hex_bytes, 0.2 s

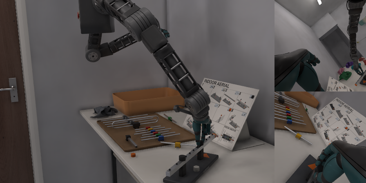R 237 485 1326, -1 100 1, 41 0 91, 17, tips 15 29 124, 24 59 125, 7 64 126, -10 40 65. L 130 120 1973, 34 71 -62, -34 70 62, 96, tips 15 12 123, 21 -106 124, 4 -106 125, -13 -107 122. Base. Camera 579, -1 20 98, 100 4 0

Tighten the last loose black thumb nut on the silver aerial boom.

8028087FC8057EAC07FCE80284F7E57F07D17EF8027D97F48007F37F3800800800800800800000800800800800800800800800800800800800800800800
